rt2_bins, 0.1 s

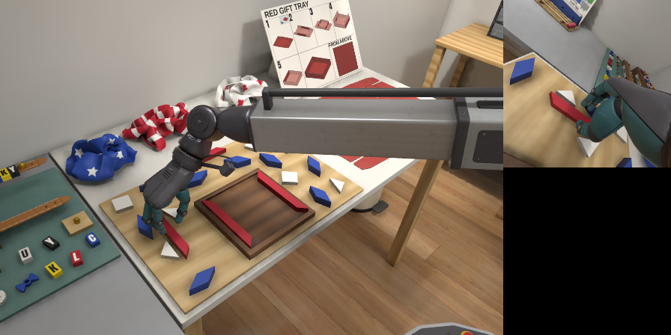R 572 660 847, -1 3 -100, -18 98 3, 28, tips 15 26 122, 24 69 123, 6 69 123, -9 31 78, -18 32 70. Base. Camera -9 816 1492, 66 -40 -64, -49 -87 4

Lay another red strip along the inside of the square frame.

0 128 128 125 128 128 128 179 128 128 128 128 128 128 128 128 128 128 128 128 128 128 128 128 128 128
